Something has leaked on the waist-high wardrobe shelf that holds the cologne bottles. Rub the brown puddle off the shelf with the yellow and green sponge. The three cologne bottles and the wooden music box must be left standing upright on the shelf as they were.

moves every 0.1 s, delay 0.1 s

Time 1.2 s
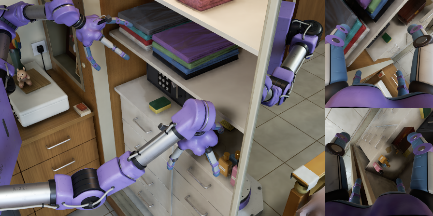C539 R527729480506590543581471551196t500390679i609500679m500609679r391500679 L446693593558574535555496416195t500610679i610500679m500390679r390500679

hold
Li503500499r497500499
Li513500495r487500495
Li523500489r477500489
Li529500483r471500483
Li523500484r477500484
Li515500489r486500489
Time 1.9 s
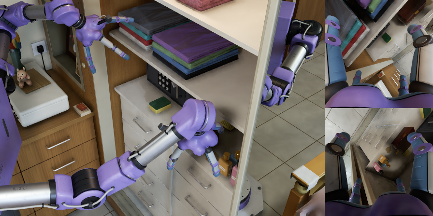C539 R527729480506590543581471551196t500390679i609500679m500609679r391500679 L446693593558574535555496416195t500610679i635500666m500390679r365500666

Li508500494r492500494
hold
Lt500499500m500501500
R500504496500501500500 L501503492496501500500t500495500m500505500
R500510489501502499500 L502508478490504499500t500494500m500506500
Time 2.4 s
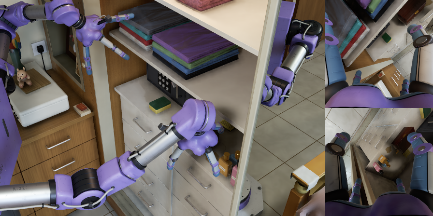C539 R527729480506590543581471551196t500390679i609500679m500609679r391500679 L446693593558574535555496416195t500609679i645500658m500390679r354500658

R500517482501503498500 L503511467485506499500t500488500m500512500
R499521478501503498500 L504511461482507500500t500490500m500512500
R497522477501504499500 L504510460481507501500t500491500m500511500
R497522477500504499500 L507509461481507501500t500494500m500511500
R497523479500503499500 L510510464480508501500t500495500m500511500
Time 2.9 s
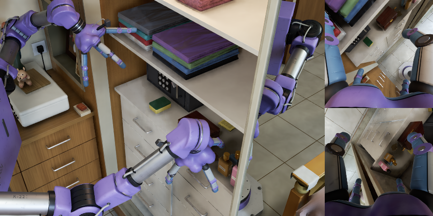C539 R526738470511589544583467545196t500390679i609500679m500609679r391500679 L448698573560580505545471416168t500594679i645500659m500407679r354500658

R494524479500503499500 L512510464479509502500t500495500m500511500
R492524477499504498500 L514509463478509502500t500493500m500511500
R491523476499504498500 L516509465477509501500t500492500m500511500
R490522477499503498500 L517509467477509501500t500492500m500512500
R487521476499503498500 L517509468476508501500t500492500m500512500
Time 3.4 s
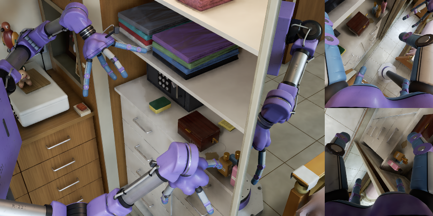C539 R523751458518589542585464540196t500390679i609500679m500609679r391500679 L455703553556575465534441427141t500584679i645500659m500423679r354500658

R487521477498503498500 L519510469475508501500t500492500m500512500
R485521478498503499500 L520511472475507501500t500492500m500512500
R484519480498502499500 L520511474476506500500t500492500m500512500
R485516484498502499500 L520511476476504500500t500492500m500512500
R488511489 L519511479475503500500t500489500m500505500
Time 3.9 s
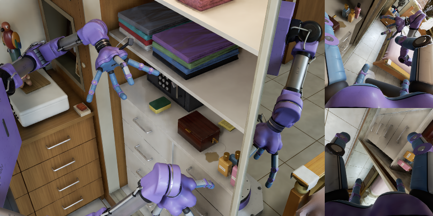C539 R515761446524589539585462536196t500390679i609500679m500609679r391500679 L465708536548552429528415456111t500572679i645500659m500441679r354500658

R494506494 L519512481475501500500t500488500m500506500
R499502498500500500500 L520513484475499500500t500488500m500503500
L519514486476498500500m500501500
L518514490476496500500t500493498i499500500m500512497r502500502
L516514493476494500500t500495500i501500499m500501500r499500500
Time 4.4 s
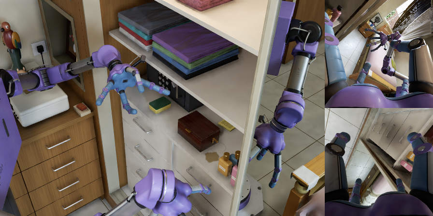C539 R513763444525589538585462536196t500390679i609500679m500609679r391500679 L475714526547515413528404498089t500556679i645500659m500448679r354500658

L515515496476492501500t500492498i500500499m500511497r502500502
L514515500477491501500t500498500i503500497m500495501r499500499
L514516503478489501500i505500496
L512517506479487502500t500502501i505500496
L510517508479486503500
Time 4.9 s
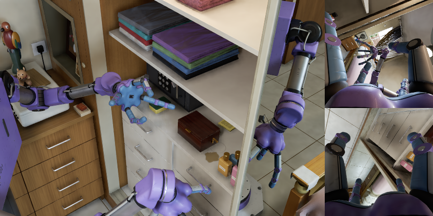C539 R513763444524589538585462536196t500390679i609500679m500609679r391500679 L483719526559483421526411538079t500551678i641500662m500451678r356500660

L509517512480485504500
L507518516480484504500i501500499
L504518520481483505500
L502518523483482506500
L502518526484482508500
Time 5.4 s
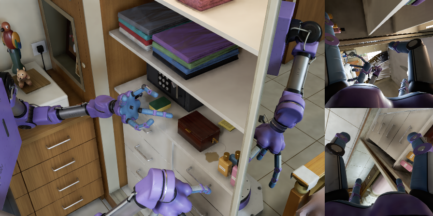C539 R513763444524589538585462536196t500390679i609500679m500609679r391500679 L488729536581463455514437576083t500552679i645500659m500449679r356500660

L502518527484483508500
L501514522488486507500
L500508511494492504500
hold
L500500501
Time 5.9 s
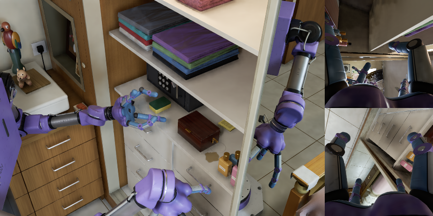C539 R513763444524589538585462536196t500390679i609500679m500609679r391500679 L489736547593467482501454589083t500552679i645500659m500449679r356500660

hold
hold
L501504506497496503500
L502510512494492506500
L501514516491490508500
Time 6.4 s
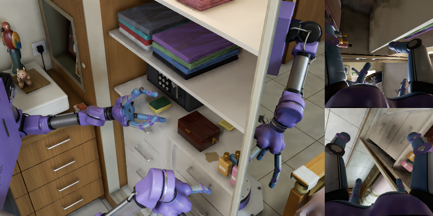C539 R513763444524589538585462536196t500390679i609500679m500609679r391500679 L489738549594469487499457590083t500552679i645500659m500449679r356500660

L499516520490489508500
L497516523490488508500
L496516523490488509500
L496517522490489510500
L497518521490489511500
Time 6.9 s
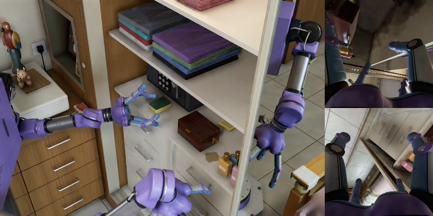C539 R513763444524589538585462536196t500390679i609500679m500609679r391500679 L488747561598484510486473595083t500552679i645500659m500449679r356500660

L498517521490490512500
L499517520491490512500
L499519521491491512500
L500519520491491513500
L500518521491491513500
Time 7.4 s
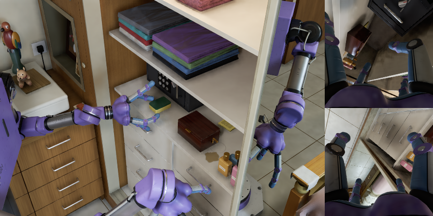C539 R513763444524589538585462536196t500390679i609500679m500609679r391500679 L487757573596508528474485595083t500552679i645500659m500449679r356500660

L500518521491491513500
L499517522492491514500
L498517524492491514500
L498516525491491513500
L498514527491491513500
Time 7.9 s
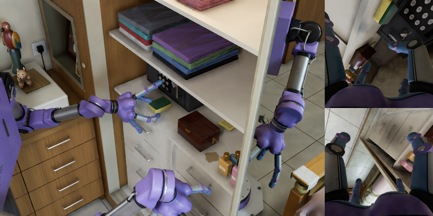C539 R513763444524589538585462536196t500390679i609500679m500609679r391500679 L486768585585535539461493592083t500552679i645500659m500449679r356500660

L498512528492490512500
L497510528492489512500
L497508528491489511500
L497506528491489510500
L496504524493491508500
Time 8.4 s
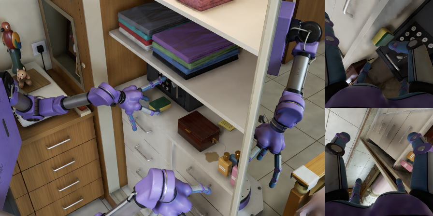C539 R513763444524589538585462536196t500390679i609500679m500609679r391500679 L484774600568558545446498584083t500552679i645500659m500449679r356500660

L496502517495493506500
L498501509497496504500
hold
hold
hold
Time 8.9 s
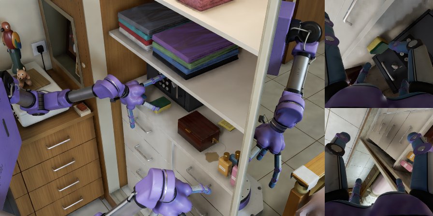C539 R513763444524589538585462536196t500390679i609500679m500609679r391500679 L483776606560566546439500579083t500552679i645500659m500449679r356500660

L504507504501498499500
L509514507501496498500
L512519508502495498500
L512521508502495498500
L509521506
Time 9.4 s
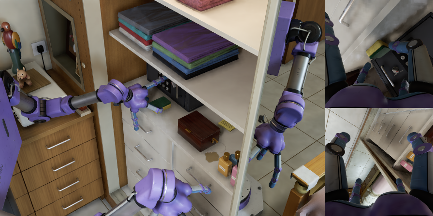C539 R513763444524589538585462536196t500390679i609500679m500609679r391500679 L486782609558564550435500576083t500552679i645500659m500449679r356500660

L506518504
L503511502
hold
hold
Lt500494500m500505500r498500498
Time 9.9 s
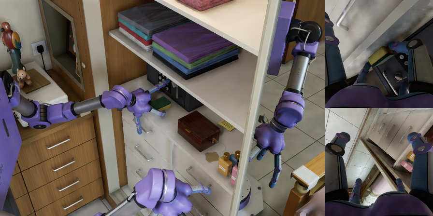C539 R513763444524589538585462536196t500390679i609500679m500609679r391500679 L489788611558563552433500575083t500552679i645500659m500449679r356500660

Lt500488500m500511500
Lt500488500m500512500
Lt500490500m500512500
Lt500497499i501500499m500504499r498500498
Lt500493498i497500502m500509497r501500501
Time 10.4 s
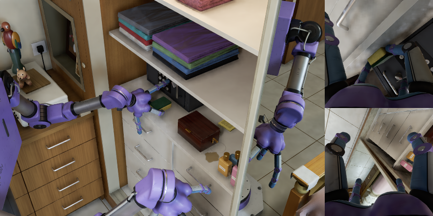C539 R513763444524589538585462536196t500390679i609500679m500609679r391500679 L489788611558563552434500575060t500539679i645500659m500460679r357500660

L499500499t500492497i492500506m500510496r506500505
L495499496498500502500i491500507r509500507
L490498493496501505500i493500505r509500507
L487498493493502508500i497500502r507500505
L487498493491503511500r506500504
